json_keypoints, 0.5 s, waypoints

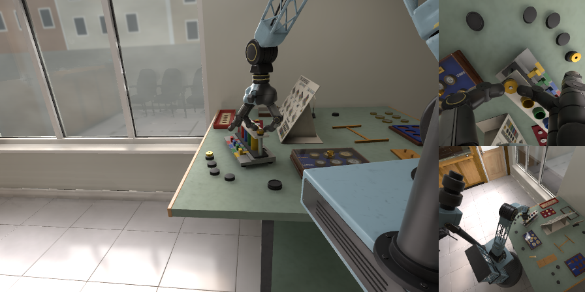R 628 194 141, 0 0 -100, 63 78 0, 21, tips 0 -25 158, 30 111 168, 0 19 160, -30 109 169. Base. Camera -233 431 441, 92 -9 -38, -11 -99 -5
{"arm": {"points": [627.9, 194.1, 261.1, 615.3, 178.3, 141.1, 641.3, 210.5, 141.2], "thumb": [0.0, -25.3, 158.2], "index": [30.3, 110.6, 168.4], "middle": [0.0, 19.4, 160.1], "ring": [-30.3, 109.0, 168.8]}, "base": [0.0, 0.0, 0.000]}

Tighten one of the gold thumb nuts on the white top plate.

{"arm": {"points": [628.6, 194.7, 259.1, 621.4, 170.0, 139.2, 635.1, 218.8, 139.1], "thumb": [0.0, -30.5, 158.0], "index": [30.3, 115.5, 164.7], "middle": [0.0, 24.3, 159.9], "ring": [-30.3, 110.0, 167.8]}, "base": [0.0, 0.0, -0.001]}
